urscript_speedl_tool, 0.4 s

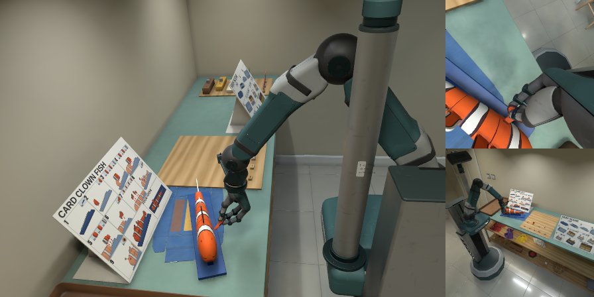R -62 700 734, -66 75 -6, 74 66 13, 0, tips 15 40 124, 23 53 126, 6 52 125. Base. Camera 1637, -5 52 85, 100 9 0

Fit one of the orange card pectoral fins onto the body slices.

speedl(in_tool([-0.001, -0.002, 0.016, 0.00, -0.02, 0.00]), a=5)
rq_move(255)
set_thumb([0.000, 0.000, 0.000])
set_index([0.000, 0.000, 0.000])
set_middle([0.000, 0.000, 0.000])
set_base([0.000, 0.000, 0.000])
